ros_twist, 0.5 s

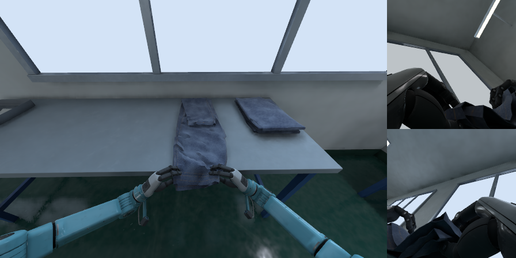R 476 -80 6, 37 91 -21, 9 19 98, 3, tips 17 40 123, 24 57 125, 5 58 125. L 467 64 11, 46 -86 -21, -12 18 -98, 17, tips 15 -30 125, 21 -63 125, 4 -62 126. Base. Head 0 40. Camera 187 0 490, 77 0 -64, 0 -100 0

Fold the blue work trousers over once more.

right_twist: {linear: {x: 0.000, y: 0.000, z: 0.000}, angular: {x: 0.00, y: 0.00, z: 0.00}}
right_gripper: {position: 0.000}
right_thumb: {thumb_x: 0.000, thumb_y: 0.000, thumb_z: 0.000}
right_index: {index_x: 0.000, index_y: 0.000, index_z: 0.000}
right_middle: {middle_x: 0.000, middle_y: 0.000, middle_z: 0.000}
left_twist: {linear: {x: 0.000, y: 0.002, z: -0.006}, angular: {x: 0.00, y: 0.00, z: 0.00}}
left_gripper: {position: 0.000}
left_thumb: {thumb_x: 0.000, thumb_y: -0.017, thumb_z: -0.001}
left_index: {index_x: 0.000, index_y: 0.018, index_z: -0.001}
left_middle: {middle_x: 0.000, middle_y: 0.020, middle_z: -0.001}
cmd_vel: {linear: {x: 0.000, y: 0.000}, angular: {z: 0.000}}
head: {pan: 0.00, tilt: 0.00}
